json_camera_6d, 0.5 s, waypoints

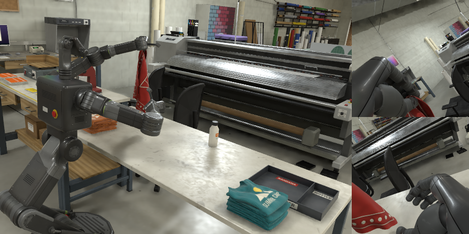R -138 -66 1971, -46 11 88, 86 -18 47, 46, tips 15 16 124, 21 77 126, 4 78 125, -13 78 121, -28 80 109. L -206 -457 2077, -8 39 92, -1 92 -39, 0, tips 12 -39 124, 21 -49 125, 3 -51 126, -13 -47 122, -28 -49 109. Base. Camera 778, 6 -95 -31
{"right": {"position": [-0.138, -0.066, 1.971], "rotation": [-0.210, -0.978, 0.018, 0.864, -0.176, 0.472], "gripper": 0.046, "thumb": [0.015, 0.016, 0.124], "index": [0.021, 0.077, 0.126], "middle": [0.004, 0.078, 0.125], "ring": [-0.013, 0.078, 0.121], "little": [-0.028, 0.080, 0.109]}, "left": {"position": [-0.206, -0.457, 2.077], "rotation": [0.997, 0.042, 0.071, -0.011, 0.921, -0.389], "gripper": 0.000, "thumb": [0.012, -0.039, 0.124], "index": [0.021, -0.049, 0.125], "middle": [0.003, -0.051, 0.126], "ring": [-0.013, -0.047, 0.122], "little": [-0.028, -0.049, 0.109]}, "base": [0.000, 0.000, 0.000]}

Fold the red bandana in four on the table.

{"right": {"position": [-0.141, -0.068, 1.976], "rotation": [-0.103, -0.995, 0.001, 0.883, -0.091, 0.460], "gripper": 0.046, "thumb": [0.015, 0.016, 0.124], "index": [0.021, 0.077, 0.126], "middle": [0.004, 0.078, 0.125], "ring": [-0.013, 0.078, 0.121], "little": [-0.028, 0.080, 0.109]}, "left": {"position": [-0.208, -0.457, 2.077], "rotation": [0.990, 0.018, 0.143, 0.038, 0.923, -0.383], "gripper": 0.000, "thumb": [0.018, -0.068, 0.111], "index": [0.019, -0.033, 0.118], "middle": [0.005, -0.041, 0.121], "ring": [-0.013, -0.047, 0.122], "little": [-0.028, -0.049, 0.109]}, "base": [0.000, 0.000, 0.000]}
